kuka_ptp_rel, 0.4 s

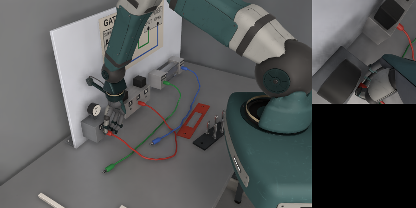R joints 39 60 94 24 87, 485 -303 65, 37 47 -80, -46 -66 -60, 10, tips 14 35 124, 22 60 125, 5 60 124. Torso joints 860. Base. Camera 306 497 713, 1 -83 -55, -100 -1 0

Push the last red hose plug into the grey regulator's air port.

PTP_REL {A1 -0.06, A2 0.43, A3 -1.09, A4 0.64, A5 0.41}
GRIP(0.0)
SET_thumb({thumb_x -4.0, thumb_y -0.7, thumb_z -0.1})
SET_index({index_x -0.1, index_y 3.1, index_z 1.9})
SET_middle({middle_x 0.5, middle_y -0.2, middle_z -1.0})
